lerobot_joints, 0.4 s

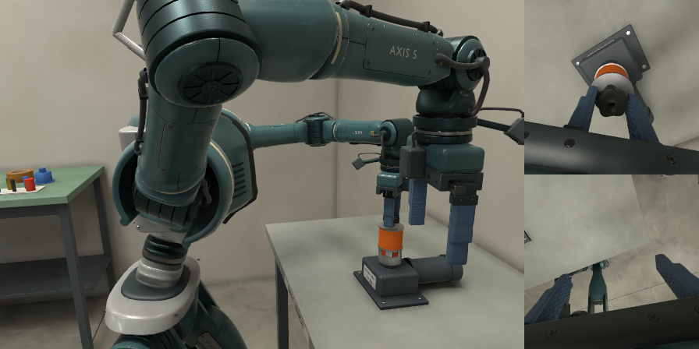R joints -23 131 32 105 127 -83 33, 409 -309 323, 0 0 -100, 0 -100 0, 110. L joints 90 26 -85 91 -90 95 -149, 484 89 188, 0 0 -100, 55 83 0, 37. Torso joints 392. Base. Camera 203 -765 523, -3 97 -25, 100 2 -3
{"right_j1.pos": -23.1, "right_j2.pos": 130.8, "right_j3.pos": 32.4, "right_j4.pos": 105.1, "right_j5.pos": 126.5, "right_j6.pos": -83.3, "right_j7.pos": 32.6, "right_grip.pos": 100, "left_j1.pos": 90.2, "left_j2.pos": 26.3, "left_j3.pos": -85.1, "left_j4.pos": 90.6, "left_j5.pos": -89.8, "left_j6.pos": 95.3, "left_j7.pos": -149.3, "left_grip.pos": 34, "t1.pos": 392.2, "forward.pos": 0.0, "left.pos": 0.0, "turn_left.pos": 0.0}

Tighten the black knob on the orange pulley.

{"right_j1.pos": -23.1, "right_j2.pos": 130.8, "right_j3.pos": 32.4, "right_j4.pos": 105.1, "right_j5.pos": 126.5, "right_j6.pos": -83.3, "right_j7.pos": 32.6, "right_grip.pos": 100, "left_j1.pos": 90.3, "left_j2.pos": 26.3, "left_j3.pos": -85.1, "left_j4.pos": 90.6, "left_j5.pos": -89.8, "left_j6.pos": 95.3, "left_j7.pos": -149.6, "left_grip.pos": 52, "t1.pos": 392.2, "forward.pos": -0.2, "left.pos": 0.2, "turn_left.pos": 0.0}
